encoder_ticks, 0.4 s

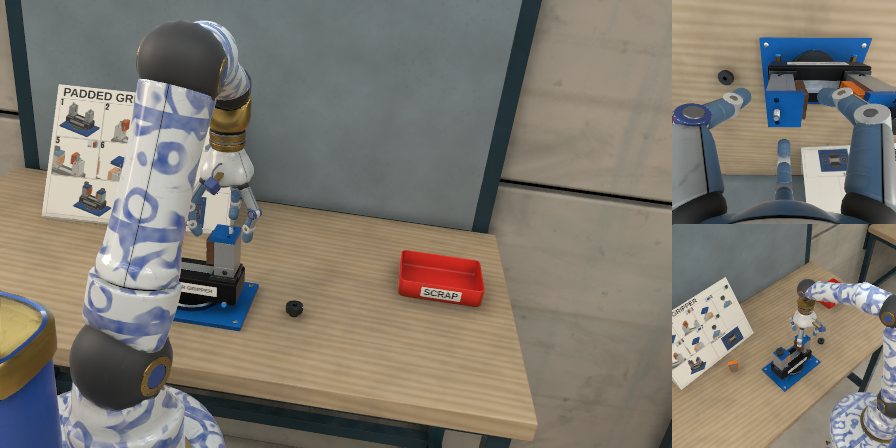R joints 16 16 27 101 -9 64 -53, 489 48 170, 1 -1 -100, 39 92 0, 83, tips 0 -49 147, 43 25 147, -43 25 147. Torso joints 501. Camera -469 -332 706, 88 17 -45, 24 -97 10
2227,2231,2353,3194,1951,2781,1440,83,0,-49,147,43,25,147,-43,25,147,501

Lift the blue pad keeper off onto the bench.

2224,2237,2351,3209,1947,2760,1444,48,0,-30,147,26,15,147,-26,15,147,501
